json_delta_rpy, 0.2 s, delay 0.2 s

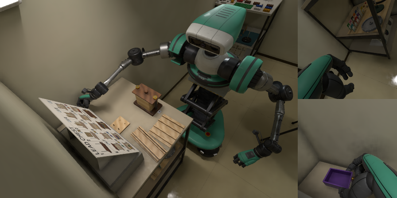R 764 -482 854, 69 10 -72, 11 -99 -4, 24, tips 15 20 124, 16 73 126, 6 45 63, -10 42 56, -22 42 51. L 306 409 607, 0 0 -100, -80 60 0, 13, tips 15 -33 124, 24 -61 125, 7 -61 125, -10 -40 66, -21 -39 60. Base. Camera 862 297 1672, -41 -48 -78, -67 74 -9

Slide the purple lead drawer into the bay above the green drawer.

{"right": {"position": {"x": -15.9, "y": 4.6, "z": 4.0}, "grip": 0.09}}
